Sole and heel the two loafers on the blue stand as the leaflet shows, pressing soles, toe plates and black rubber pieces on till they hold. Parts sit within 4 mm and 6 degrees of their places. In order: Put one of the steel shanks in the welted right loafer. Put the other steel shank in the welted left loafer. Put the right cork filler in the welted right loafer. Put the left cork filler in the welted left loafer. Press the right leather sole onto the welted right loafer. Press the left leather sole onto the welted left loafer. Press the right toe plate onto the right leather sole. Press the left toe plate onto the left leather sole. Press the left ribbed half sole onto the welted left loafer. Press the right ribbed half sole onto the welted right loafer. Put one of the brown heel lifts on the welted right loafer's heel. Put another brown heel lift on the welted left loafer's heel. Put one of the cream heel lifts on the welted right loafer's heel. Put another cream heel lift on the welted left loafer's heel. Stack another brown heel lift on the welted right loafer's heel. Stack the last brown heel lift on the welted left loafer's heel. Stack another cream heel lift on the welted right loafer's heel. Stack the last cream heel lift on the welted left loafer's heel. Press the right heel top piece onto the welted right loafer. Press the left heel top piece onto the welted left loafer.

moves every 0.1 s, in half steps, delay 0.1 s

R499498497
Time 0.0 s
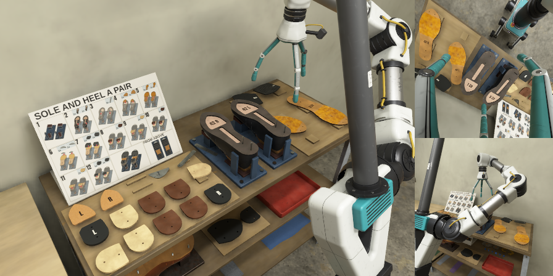C539 R564636486500600500424500435175t500404700i583548700m417548700e642605498

hold
R499500497
Re503500502
Re506496502
Re507492500
Re510490500
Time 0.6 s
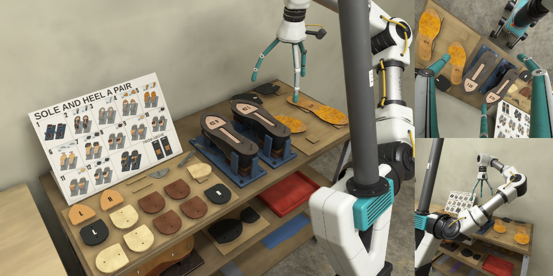C539 R564636486500600500424500435175t500404700i583548700m417548700e642604498

Re510488500
R498500499e511484498
R499500497e514482497
Re514480497
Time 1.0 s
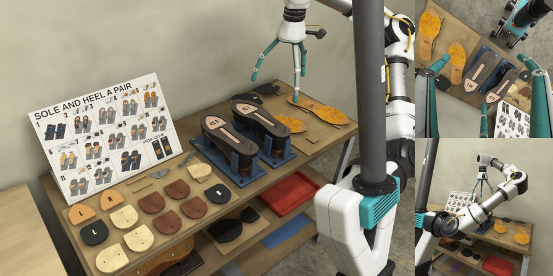C539 R564636486500600500424500435175t500404700i583548700m417548700e644600497

Re515476496
Re515474496
Re516472494
Re516470494
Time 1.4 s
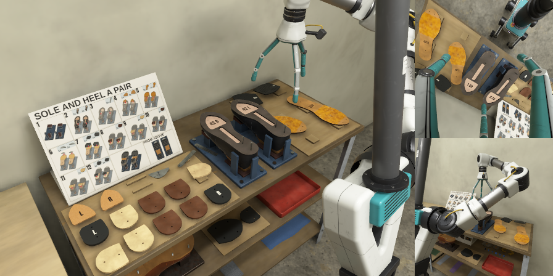C539 R564636486500600500424500435175t500404700i583548700m417548700e646596496

Re516468494
Re516466494
Re515466493
Re513470495
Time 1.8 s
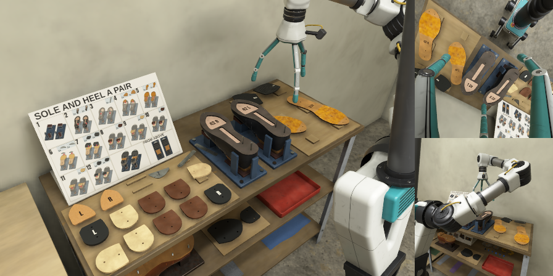C539 R564636486500600500424500435175t500404700i583548700m417548700e649590494

Re512472496
Re512470496
Re512468496
R501498496e512466496
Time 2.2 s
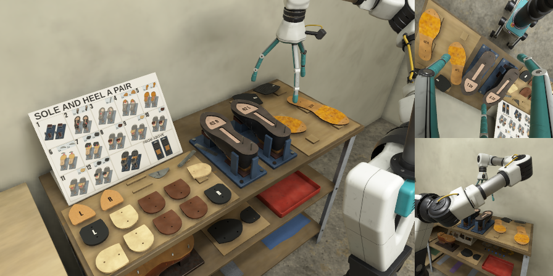C539 R564636486500600500424500435175t500404700i583548700m417548700e650584493

Re512466496
Re511464495
R499498497e509466497
Re509466497
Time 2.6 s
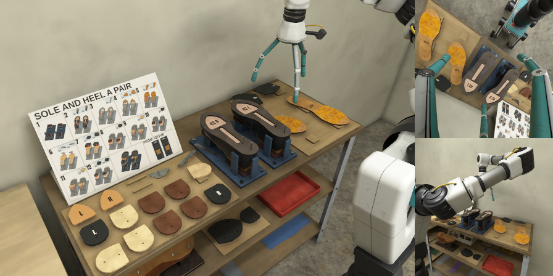C539 R564636486500600500424500435175t500404700i583548700m417548700e652577492

Re508468498
Re508468498
R499496497e507470500
Re507468500
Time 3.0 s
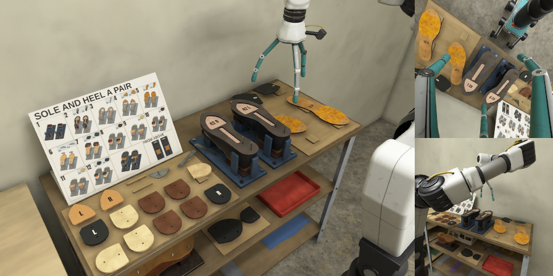C539 R564636486500600500424500435175t500404700i583548700m417548700e652570491

Re507470500
Re504474501
R501496496e504480501
Re504482501
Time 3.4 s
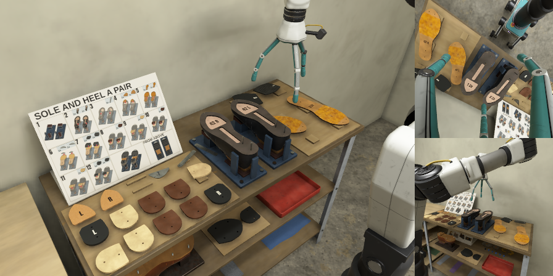C539 R564636486500600500424500435175t500404700i583548700m417548700e653564491

Re504486501
Re504490501
R499496497e504492501
hold
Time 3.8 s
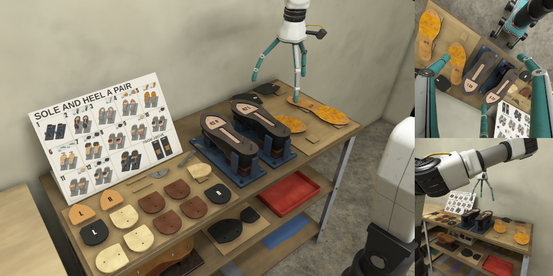C539 R564636486500600500424500435175t500404700i583548700m417548700e653561491

hold
hold
hold
B503502503
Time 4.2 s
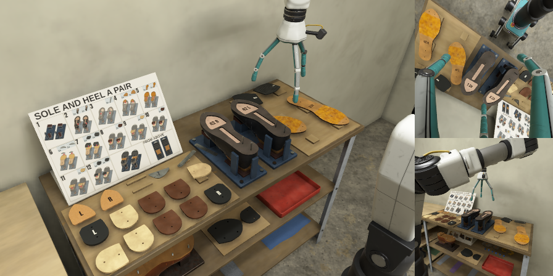C539 R564636486500600500424500435175t500404700i583548700m417548700e653560491

B511507513
B523515527
B534523540
B543529550
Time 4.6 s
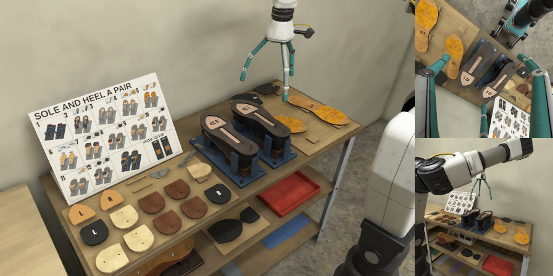C539 R546636486499600499429499430175t500404700i583548700m417548700e632560497

B547532556
B548532557
B545529553
B538524545
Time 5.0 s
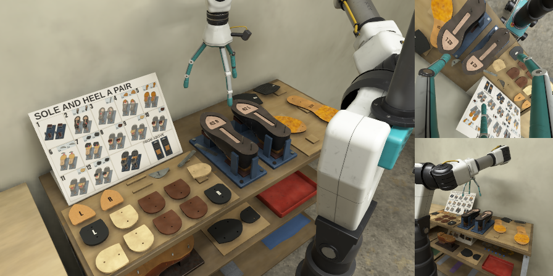C539 R506636479501600500440500420175t500404700i583548700m417548700e596560503

B528517534
B515509519
hold
hold
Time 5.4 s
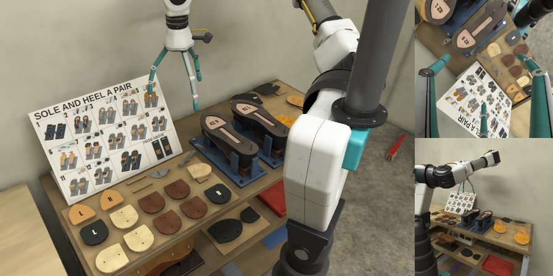C539 R485636473501600500447501415175t500404700i583548700m417548700e570560505

hold
hold
hold
hold
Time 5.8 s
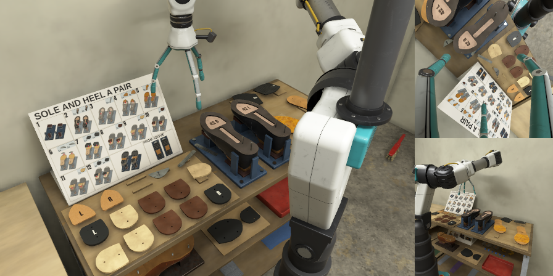C539 R487636475500600499447500415175t500404700i583548700m417548700e570561506

hold
hold
hold
hold
R502498496
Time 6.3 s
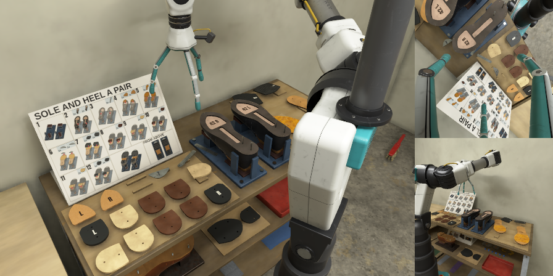C539 R486636474500600500447500415175t500404700i583548700m417548700e569560505

R505502491500494500500
R514508482499488498500e507526512
R526514472495478496500e509542518
R537520463493470498500e511564524
R548522460493462498500e518572526
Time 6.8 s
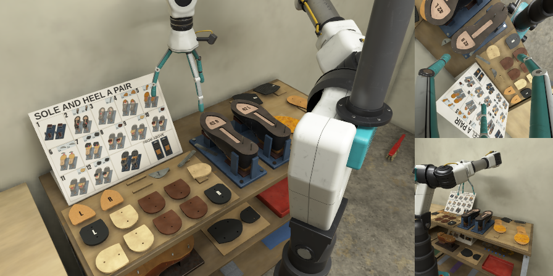C539 R488637471501600499452499412175t500404700i583548700m417548700e570563507

R556522461494456499500e525586529
R562520469494454499500e530586525
R567520476496454501500e538590523
R570518486500456503500e543588520
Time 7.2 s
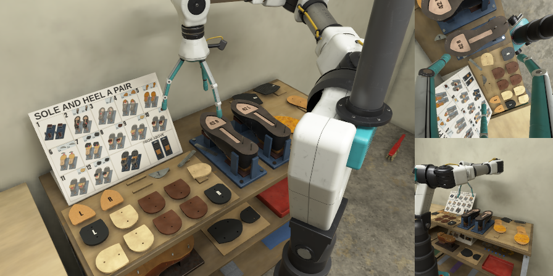C539 R499642465502600495479496402175t500404700i583548700m417548700e575580512

R569516494502460503500e549582515
R564512501505466504500e549570510
R556510507507472502500e549556508
R546506507507478502500e541546504
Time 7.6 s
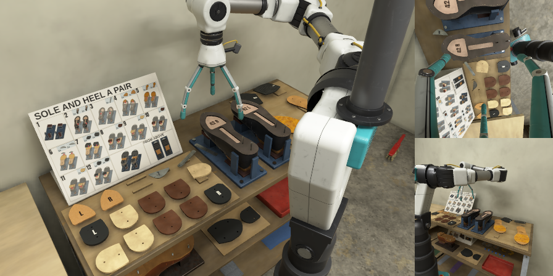C539 R510645464501600497502497400175t500404700i583548700m417548700e582593514

R535504506506484501500e535532503
R521502501503490500500e527520502
R510500500e516510501
hold
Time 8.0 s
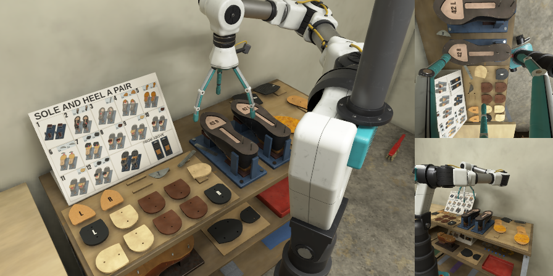C539 R516646466500600499511499401175t500404700i583548700m417548700e586597514

hold
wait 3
R501496494
hold
R501496494
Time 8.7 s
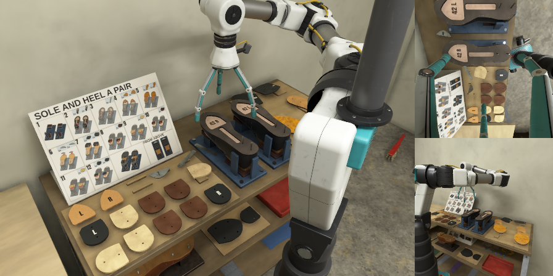C539 R516646466500600500512500401175t500404700i583548700m417548700e586597514

R501496494
hold
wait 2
R487514500500476503500t500505500i495497500m505497500
R474530502496454505500t500511500i491495500m510495500
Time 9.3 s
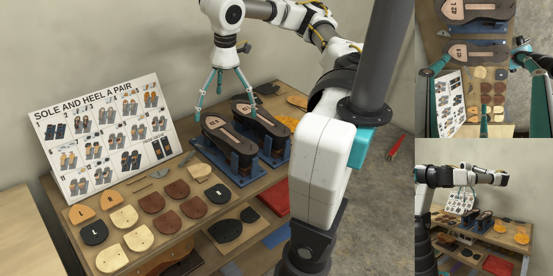C539 R516646466500600499515500401175t500405700i582547700m418547700e586597514

R467540503495436506500t500512500i490494500m510494500
R467538503495430506500t500511500i491495500m509495500
R470536503495426509500t500511500i490495500m509494500
R470534503495426509500t500511500i491495500m509495500
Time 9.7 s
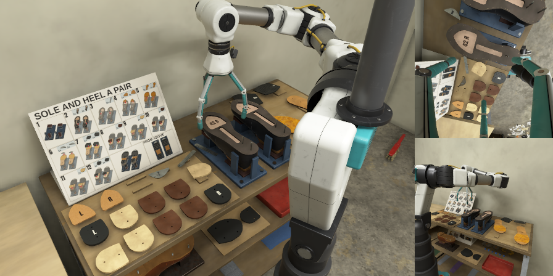C539 R510653466497600496548498412148t500420700i570540700m430540700e585600514

R472532504496426511500t500511500i491494500m509495500
R472530504497428512500t500511500i491494500m510495500
R474530502498428514500t500511500i490494500m510494500
R475528504498426514500t500511500i490495500m510494500
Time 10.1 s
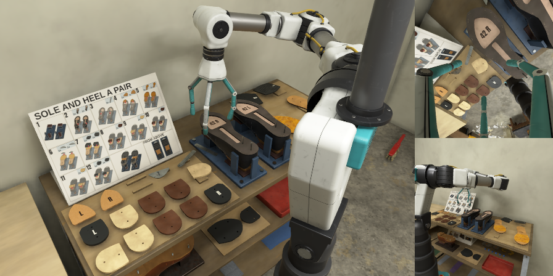C539 R504659467494599491584500446115t500437700i556532700m444532700e586605514

R477528503498426514500t500511500i490495500m510494500e514512499
R475528504499426516500t500511500i490494500m510494500e514510499
R476528501498428517500t500512500i490494500m510494500
R476530501499428518500t500512500i490494500m510494500
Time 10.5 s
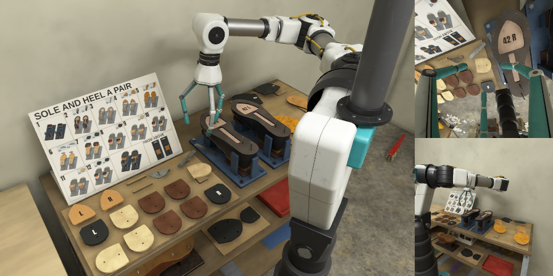C539 R500664468491599486598507482089t500450700i545526700m456526700e586607514

R474528502501428517500t500512500i490494500m510494500
R474530502502428519500t500512500i489494500m511494500
R473530501503428520500t500512500i489494500m511494500
R474532502502428522500t500513500i489494500m511494500
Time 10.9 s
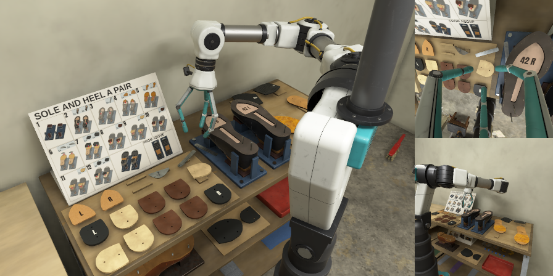C539 R496669469488597481595517525058t500466700i532518700m469518700e586610514

R472532504502428522500t500513500i489494500m511494500
R471536502504428522500t500513500i489493500m511494500
R468540502506430524500t500506500i489494500m510494500
R466544501506432524500t500505500i495497500m505497500
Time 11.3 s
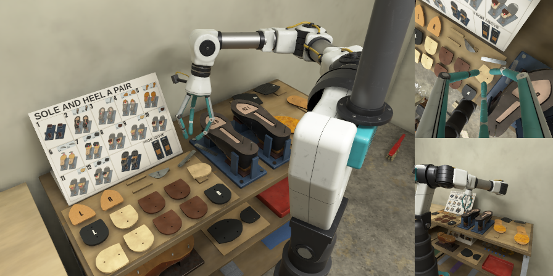C539 R490675469484596477573527562026t500483700i518510700m483510700e586613513

R466550501504448518500t500503499i498499499m502499499
R468552497501466512500t500508498i494496497m506496497
R478538494t500501500i498499500m502499500
R491520495t500498501
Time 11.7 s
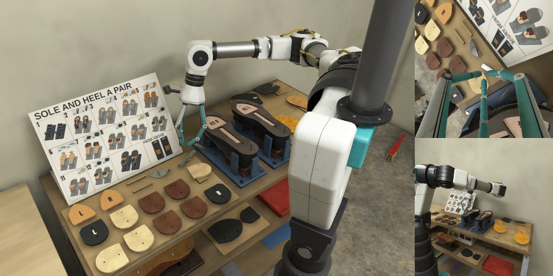C539 R484685469483595473549532581010t500490699i510506698m490506698e582619512

hold
R500498497501500502500m499500500
hold
hold
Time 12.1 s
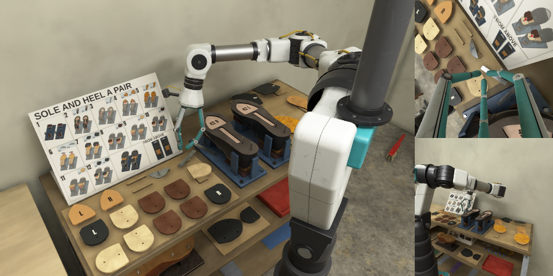C539 R484686469482595473548532582015t500486700i512507700m488507699e582619512

R500516497503500498500e496498501
R499538496506500495500
R499554493509502493500
R499556493509502493500
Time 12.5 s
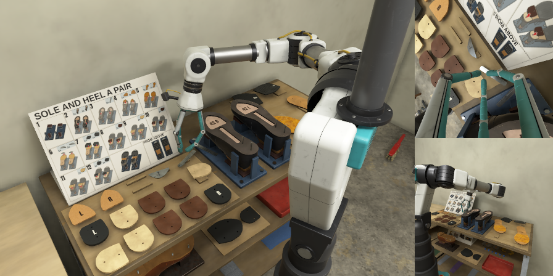C539 R483691469484596476549529582015t500486700i512507700m488507699e580620511

R500548490
R499536493
R498522494
hold
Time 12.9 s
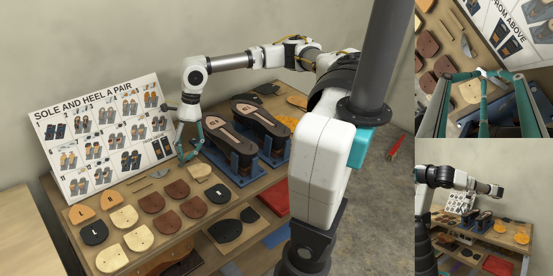C539 R483699468486597478550526583015t500486700i512507700m488507699e578623511

R500502497
hold
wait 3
R500500497
R500502497
